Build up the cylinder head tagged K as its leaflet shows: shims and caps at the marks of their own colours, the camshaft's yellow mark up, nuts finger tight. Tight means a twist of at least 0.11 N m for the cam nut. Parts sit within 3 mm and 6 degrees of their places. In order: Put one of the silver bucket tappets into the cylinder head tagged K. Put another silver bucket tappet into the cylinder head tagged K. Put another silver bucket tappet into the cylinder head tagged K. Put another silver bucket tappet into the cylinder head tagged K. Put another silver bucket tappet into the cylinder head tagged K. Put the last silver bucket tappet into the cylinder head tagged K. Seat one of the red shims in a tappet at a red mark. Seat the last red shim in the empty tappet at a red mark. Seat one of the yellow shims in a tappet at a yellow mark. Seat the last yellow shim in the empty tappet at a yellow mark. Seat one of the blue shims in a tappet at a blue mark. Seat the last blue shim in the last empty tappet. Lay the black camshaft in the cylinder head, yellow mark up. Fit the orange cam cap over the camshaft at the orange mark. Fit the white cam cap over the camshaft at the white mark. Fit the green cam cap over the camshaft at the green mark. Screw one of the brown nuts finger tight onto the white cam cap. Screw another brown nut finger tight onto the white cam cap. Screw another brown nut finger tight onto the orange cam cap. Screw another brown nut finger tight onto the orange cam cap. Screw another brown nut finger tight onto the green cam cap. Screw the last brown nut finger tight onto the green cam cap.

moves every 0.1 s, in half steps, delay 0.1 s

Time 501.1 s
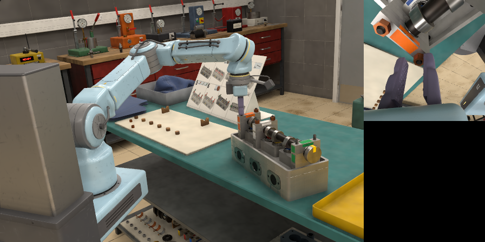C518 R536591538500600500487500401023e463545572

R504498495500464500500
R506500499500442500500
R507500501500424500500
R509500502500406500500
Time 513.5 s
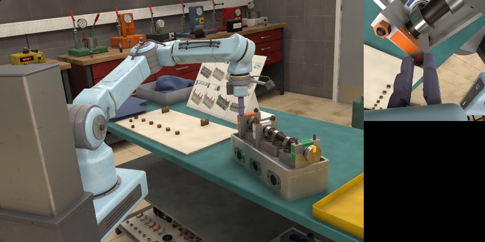C518 R536591538500600500487500401023e462545572

hold
R500500497
R499500494
R501498493500492500500
R502498494500474500500
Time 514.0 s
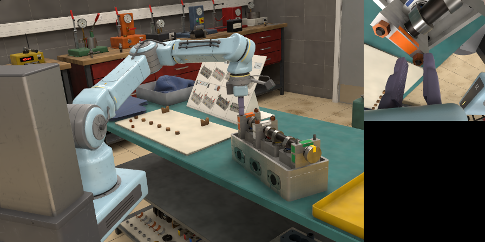C518 R536591537500600500487500401023e463545572

R504498495500452500500
R506500499500434500500
R509500502500414500500
R509498505500398500500e501448477
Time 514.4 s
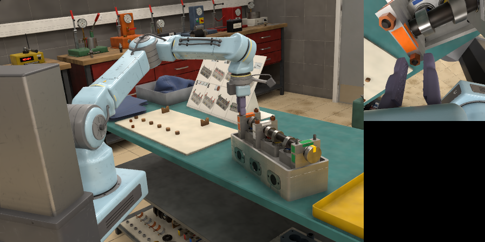C518 R537591537500600500527500404023e463536569

R509498508500390500500
R508500509500386500500
R505500509500386500500
R502498510498386499500
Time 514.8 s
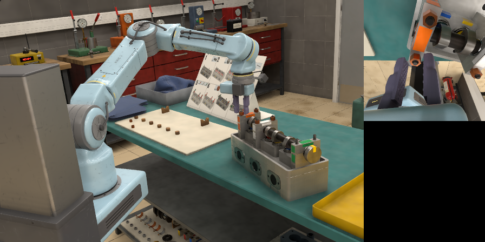C518 R539591538500600500589500455023e463523562

R501498511498388499500e501450467
R498500512500388500500e502454466
R497500510500390500500e503452461
R495498509500388500500e503452459
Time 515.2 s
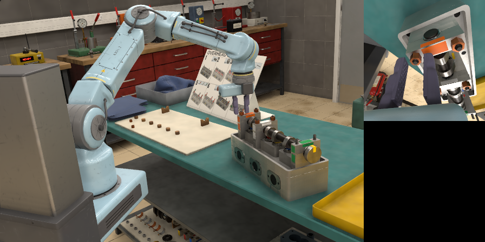C518 R539591540501600501593499537023e463513554

R492498509498386499500
R492500506497388500500
R489500504499388502500
R489500501500388500500
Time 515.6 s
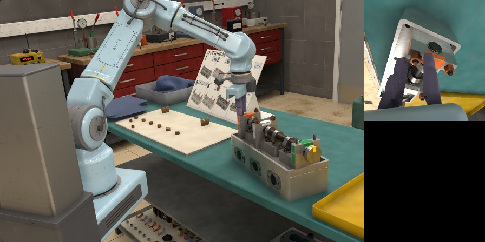C518 R538591542500600500534500594023e465503544

R488500498500388500500
R490500497498390499500e508472460
R491500495500388500500e508474460
R491498495500386500500
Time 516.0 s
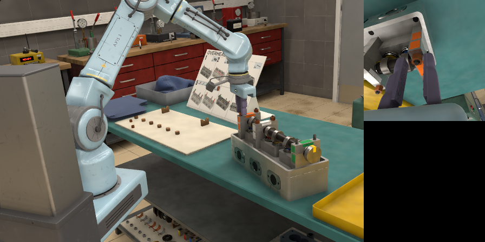C518 R536591542500600500452500588023e467496534

R494498492500388500500
R493500489500390500500
R496500489500390500500
R499498489500386500500
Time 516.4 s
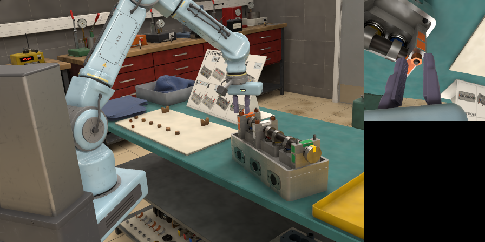C518 R534591540500600500402500522023e470492524

R502500488500386500500
R503500490501390498500e515492466
R505500491501396498500e514496470
R505500494500402500500
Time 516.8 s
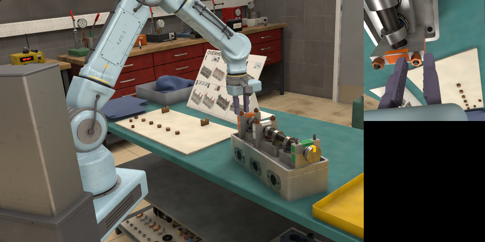C518 R534591538500600500418500442023e474490516

R508500494500414500500
R508500496500428500500
R506500499500446500500
R504502501500460500500
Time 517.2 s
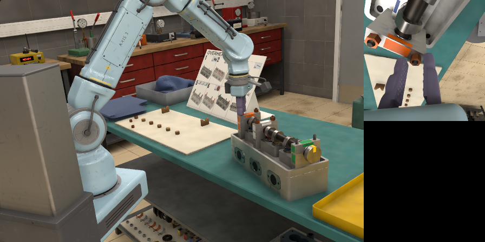C518 R536591537500600500466500406023e477490511

R503502503500470500500
R503502503500482500500
R502502504500492500500
R499502504500496500500e508502491
